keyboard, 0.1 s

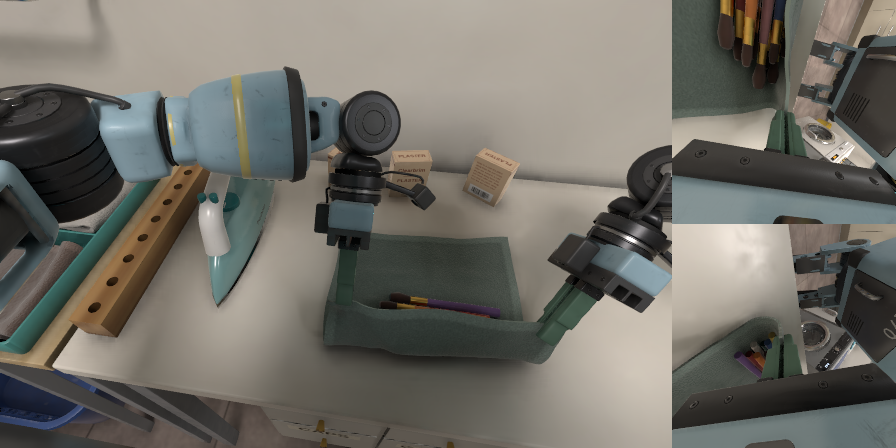R 259 386 166, -52 70 -49, -12 -63 -77, 3. L 11 373 210, -10 78 -62, -11 -63 -77, 2. Base. Head 9 49. Camera 1281, 0 75 66, 100 0 0

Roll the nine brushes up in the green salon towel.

R> r2 w3 x3 L> r2 w3
